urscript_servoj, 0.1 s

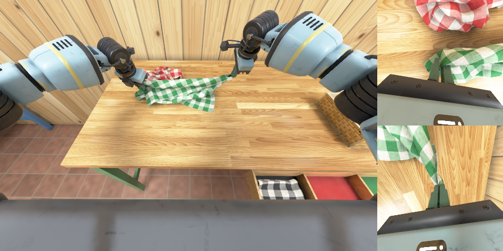R joints 119 26 -84 63 -107 77 -54, 726 -207 913, 38 1 -93, 93 3 38, 2. L joints 119 33 -94 72 -102 66 24, 701 228 856, 37 -6 -93, -30 -95 -7, 7. Torso joints 357. Base. Head 0 55. Camera 203 0 1247, 57 0 -82, 0 -100 0
servoj([2.0807, 0.4496, -1.4590, 1.0989, -1.8615, 1.3368, -0.9356]) # right
rq_move(251) # right
servoj([2.0770, 0.5782, -1.6453, 1.2598, -1.7769, 1.1502, 0.4137]) # left
rq_move(239) # left
set_torso([0.357])
set_base([0.000, 0.000, 0.0000])
set_head([0.0013, 0.9601])

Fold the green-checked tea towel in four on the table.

servoj([2.0792, 0.4484, -1.4593, 1.0946, -1.8617, 1.3347, -0.9384]) # right
rq_move(255) # right
servoj([2.0649, 0.5813, -1.6496, 1.2741, -1.7900, 1.1394, 0.4298]) # left
rq_move(206) # left
